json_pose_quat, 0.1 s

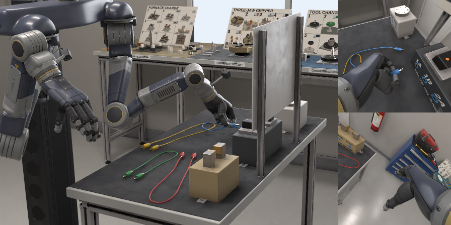R 397 -440 1098, 0 0 -100, 100 0 0, 96, tips 15 -12 123, 21 106 124, 4 106 125, -13 107 122, -28 104 102. L 491 284 904, 47 -21 -86, 0 -97 24, 2, tips 18 -34 106, 18 -57 108, 6 -45 62, -10 -44 55, -22 -42 51. Base. Camera 1256 -1455 1519, -49 83 -28, 87 50 -3
{"right": {"position": [0.397, -0.440, 1.098], "rotation": [0.002, -0.707, -0.707, 0.000], "gripper": 0.096, "thumb": [0.015, -0.012, 0.123], "index": [0.021, 0.106, 0.124], "middle": [0.004, 0.106, 0.125], "ring": [-0.013, 0.107, 0.122], "little": [-0.028, 0.104, 0.102]}, "left": {"position": [0.491, 0.284, 0.904], "rotation": [0.118, 0.963, 0.027, 0.240], "gripper": 0.002, "thumb": [0.018, -0.034, 0.106], "index": [0.018, -0.057, 0.108], "middle": [0.006, -0.045, 0.062], "ring": [-0.010, -0.044, 0.055], "little": [-0.022, -0.042, 0.051]}, "base": [0.000, 0.000, 0.000]}

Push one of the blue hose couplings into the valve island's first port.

{"right": {"position": [0.397, -0.439, 1.098], "rotation": [0.001, -0.707, -0.707, 0.000]}, "left": {"position": [0.490, 0.284, 0.904], "rotation": [0.118, 0.963, 0.026, 0.239], "gripper": 0.000, "thumb": [0.019, -0.041, 0.103], "index": [0.020, -0.050, 0.104], "ring": [-0.010, -0.043, 0.055]}}
